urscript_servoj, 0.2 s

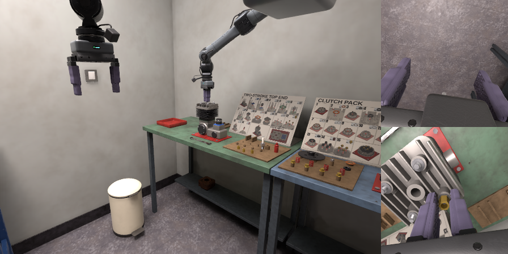R joints 77 22 -124 37 -55 21 -130, 612 -349 231, 0 0 -100, 91 -41 0, 19. L joints 8 84 -22 117 -80 -11 118, 325 458 361, 0 0 -100, 0 -100 0, 94. Torso joints 698. Base. Camera -265 686 403, 68 -68 -25, -71 -70 -1
servoj([1.3476, 0.3754, -2.1605, 0.6472, -0.9676, 0.3691, -2.2640]) # right
rq_move(203) # right
servoj([0.1434, 1.4718, -0.3855, 2.0445, -1.3995, -0.1968, 2.0537]) # left
rq_move(0) # left
set_torso([0.698])
set_base([0.000, 0.000, 0.0000])

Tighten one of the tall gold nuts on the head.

servoj([1.3861, 0.3801, -2.2705, 0.7104, -0.8863, 0.4213, -2.5418]) # right
rq_move(254) # right
